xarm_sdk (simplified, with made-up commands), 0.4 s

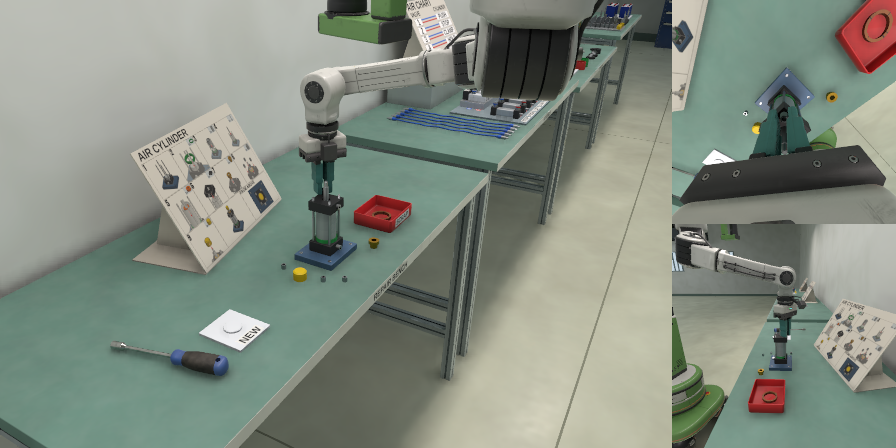R 860 -142 160, 0 0 -100, -33 -94 0, 14. Base. Camera -52 676 684, 65 -61 -45, -68 -73 1
arm.set_servo_cartesian([859.9, -142.5, 160.1, 179.9, 0.1, -19.3])
arm.set_gripper_position(128)
base.move(0.0, 0.0, 0.0)

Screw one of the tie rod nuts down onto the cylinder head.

arm.set_servo_cartesian([860.2, -142.2, 160.5, 179.9, 0.1, 31.8])
base.move(0.1, 0.1, 0.0)
